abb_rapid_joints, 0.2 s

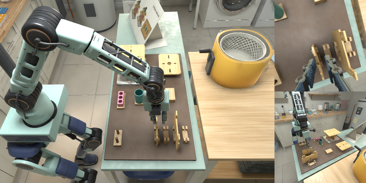R joints 3 29 0 99 4 46 87, 557 -17 150, 9 4 -99, 99 -4 9, 27. Torso joints 330. Base. Camera 515 -478 953, -6 61 -79, 100 3 -5
MoveAbsJ [2.8,29.5,-0.5,99.3,3.9,46.0,86.6], vmax, fine, tool0;
g_MoveTo 26.8;
Set_torso [330.0];
Set_base [0.0,0.0,0.0];

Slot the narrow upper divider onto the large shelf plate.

MoveAbsJ [2.5,32.6,-1.5,95.3,1.3,51.6,85.3], vmax, fine, tool0;
Set_base [0.0,0.1,0.0];
